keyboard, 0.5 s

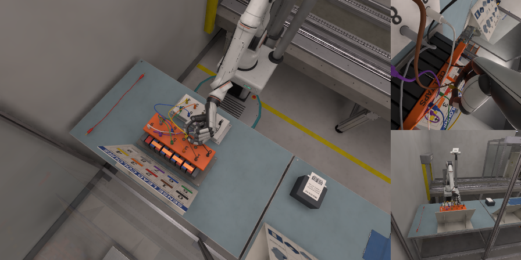R 5 939 312, -88 19 -44, 47 11 -88, 0, tips 25 51 155, 26 77 157, 9 64 89, -14 62 79, -31 60 72. Base. Camera 1113, 5 94 35, 100 -5 0

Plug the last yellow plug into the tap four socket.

> a11 r5 s1
